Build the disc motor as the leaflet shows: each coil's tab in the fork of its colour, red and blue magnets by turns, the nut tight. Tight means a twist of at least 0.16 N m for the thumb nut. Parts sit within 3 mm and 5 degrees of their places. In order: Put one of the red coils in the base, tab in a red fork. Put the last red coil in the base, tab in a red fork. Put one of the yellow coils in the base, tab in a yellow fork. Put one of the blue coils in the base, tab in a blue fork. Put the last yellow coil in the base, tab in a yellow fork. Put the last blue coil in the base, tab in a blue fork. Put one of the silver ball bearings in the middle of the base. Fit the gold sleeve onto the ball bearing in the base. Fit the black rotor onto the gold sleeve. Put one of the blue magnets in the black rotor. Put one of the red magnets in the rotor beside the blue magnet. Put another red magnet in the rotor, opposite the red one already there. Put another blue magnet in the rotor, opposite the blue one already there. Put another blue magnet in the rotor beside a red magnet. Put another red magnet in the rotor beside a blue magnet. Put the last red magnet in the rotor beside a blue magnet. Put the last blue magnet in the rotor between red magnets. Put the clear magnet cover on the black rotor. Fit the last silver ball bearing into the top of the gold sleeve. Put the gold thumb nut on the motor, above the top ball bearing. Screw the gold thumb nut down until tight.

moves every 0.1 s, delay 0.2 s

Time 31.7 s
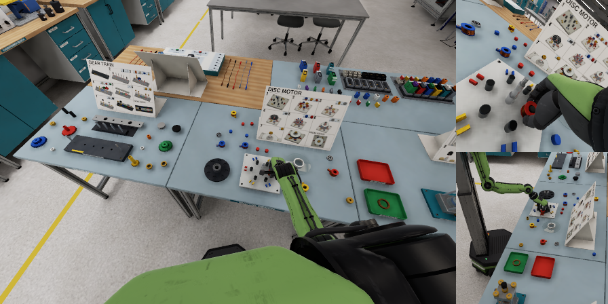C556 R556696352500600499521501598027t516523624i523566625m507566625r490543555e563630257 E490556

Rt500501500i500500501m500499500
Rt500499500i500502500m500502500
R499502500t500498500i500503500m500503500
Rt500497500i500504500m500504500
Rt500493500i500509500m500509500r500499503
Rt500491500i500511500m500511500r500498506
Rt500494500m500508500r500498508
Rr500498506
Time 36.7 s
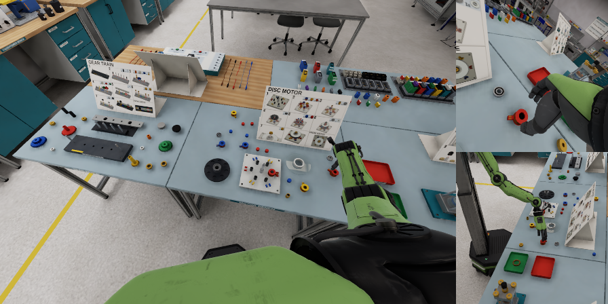C556 R639685354499600500598501521056t515511625i524582626m507582625r490540566e589609284 E490556

R499524501e499521501
R499519501e501522499
R500511500e501515498
hold
hold
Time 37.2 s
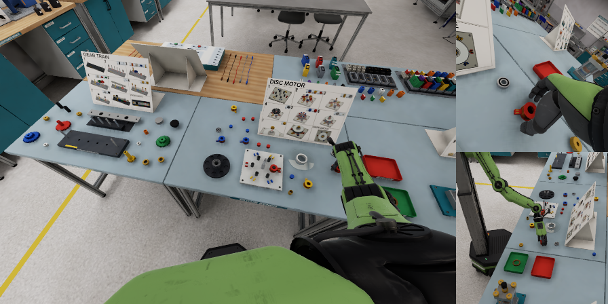C556 R638685354499600500598501521056t515511625i524582626m507582625r490540566e589608284 E490556

hold
hold
Rt500504500i500496500m500496500
Rt500505500i500495500m500495500
Ri500495500m500495500
Rt500504500i500495500m500495500
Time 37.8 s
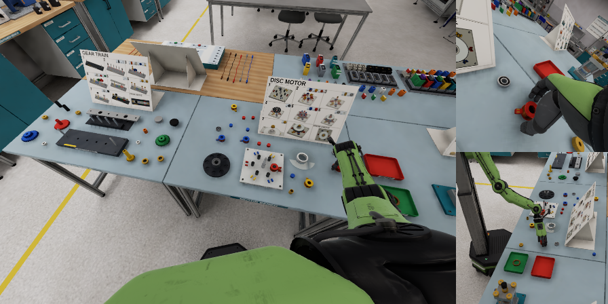C556 R639685354499600500598501521053t515513625i524581626m507580625r490540566e589608284 E490556

Rt500504500i500494500m500495500
Rt500504500i500494500m500495500
Rt500504500i500494500m500495500
Rt500505500i500494500m500495500
Rt500505500i500494500m500495500
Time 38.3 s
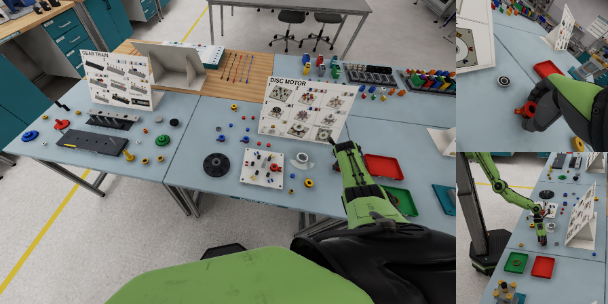C556 R639685354499600500598501521039t515518625i524573626m507573625r490540566e589608284 E490556

Rt499505500i500494500m500495500
Rt499505500m500494500
Rt500505499i499497499m500498499
Rt501514497i499494498m499495498r500501498
Rt502522494i498490497m499492496r500500497
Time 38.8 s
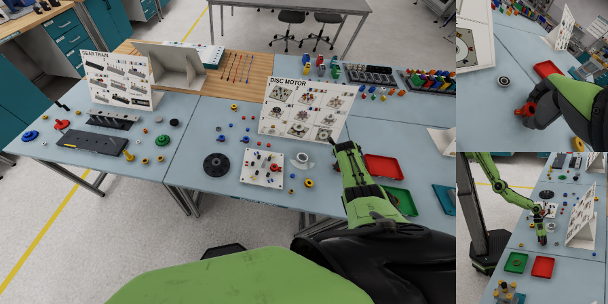C556 R639685354499600500598501521028t515522625i524566626m507567626r490540566e589608284 E490556

Rt502523493i498489497m499490496
Rt503523493i498487496m500488495r500500497
Rr500500497
Rm500488496
Rr500500497
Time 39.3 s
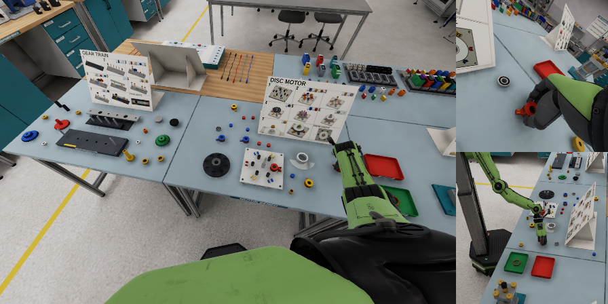C556 R639685354499600500598501521026t515525624i524565626m506567625r490540563e589608284 E490556

R499499500
R499496500500501500500
R499492499500502499500t501522493r500501498
R499486498500504498500
R498480497500506498500
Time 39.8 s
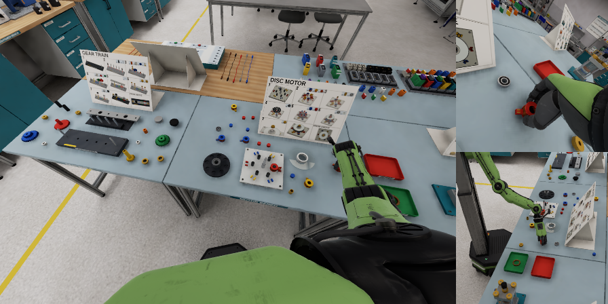C556 R638684354500600500598500520025t516525624i524565626m506566626r490540558e589608283 E490556

R494475495499506497500r500501499
R489473492499506497500
R486475489499505497500
R484479486500503497500
R481485482500501497500
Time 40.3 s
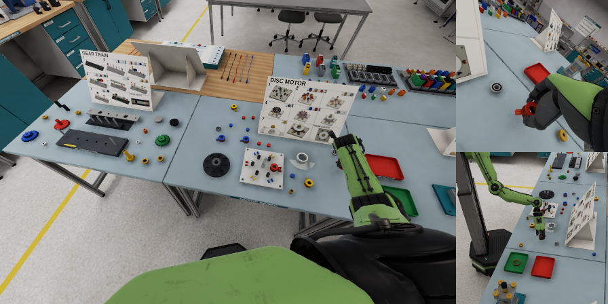C556 R635672351505600499599495510025t515525624i524565625m506566626r490542556e594609275 E490556

R478488480500500497500
R476489479500499498500
R474490478500498498500
R472490476500497499500
R470490474500497499500
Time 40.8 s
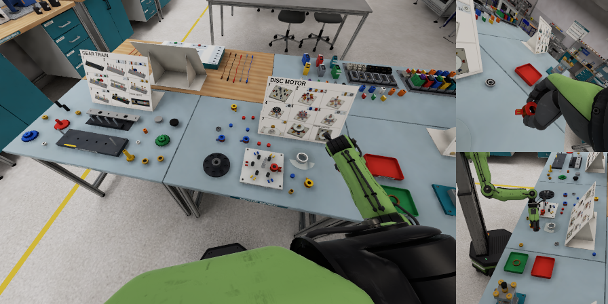C556 R624664340511599500599489509025t515525624i524565625m506566626r490542556e598610262 E490556

R469489473500497500500
R469488473499497501500
R471489475499497501500
R476492479500498502500
R483495485500498502500
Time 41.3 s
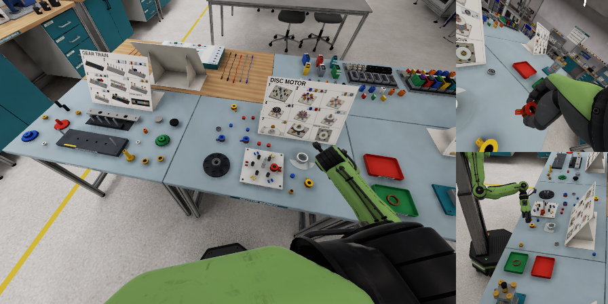C556 R609658326512599501598488515025t515525624i524564625m506566626r490542556e602609249 E490556

R489497491499499501500
R494498496
R497500499
hold
hold
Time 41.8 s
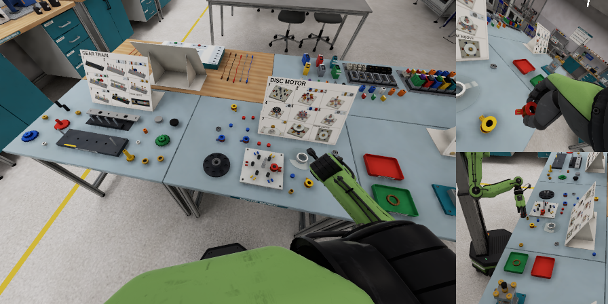C556 R602655320510599501598490517025t515525624i524564625m506566626r490542556e602609246 E490556

hold
B500500507
B500500520
B500500534
R499499501 B500500547
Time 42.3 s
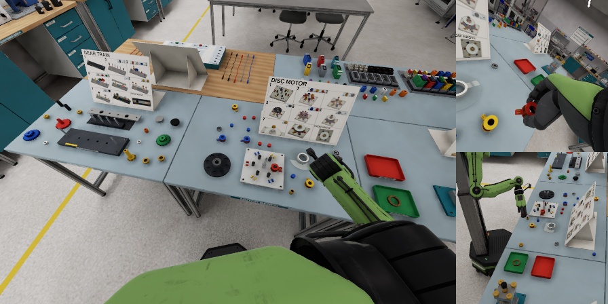C556 R602656320510599500598490517025t515525624i524564625m506566626r490542556e602609246 E490556

R499499501 B500500557
R499499501500499500500 B500500565
R499500501 B500500571
B500500574
B500500574
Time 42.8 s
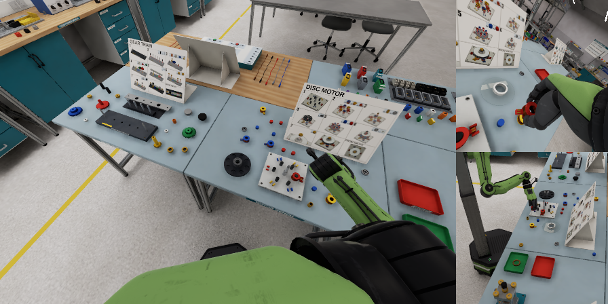C556 R602656320510599501598490518025t515525624i524564625m506566626r490542556e602609246 E490556

R499499500 B500500571
B500500566
B500500558
B500500547
R500500499 B500500535
